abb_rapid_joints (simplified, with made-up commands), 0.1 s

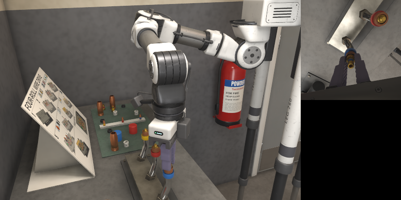R joints -3 107 -95 104 -75 82 126, 525 406 148, 0 0 -100, -36 -93 0, 16. Torso joints 659. Base. Camera 534 868 494, 5 -92 -38, -100 -5 -3
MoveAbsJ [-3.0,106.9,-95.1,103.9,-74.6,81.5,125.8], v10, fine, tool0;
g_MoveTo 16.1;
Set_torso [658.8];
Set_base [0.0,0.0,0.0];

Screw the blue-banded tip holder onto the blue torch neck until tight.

MoveAbsJ [-3.0,107.0,-95.0,103.7,-74.5,81.6,125.7], v10, fine, tool0;
g_MoveTo 28.1;
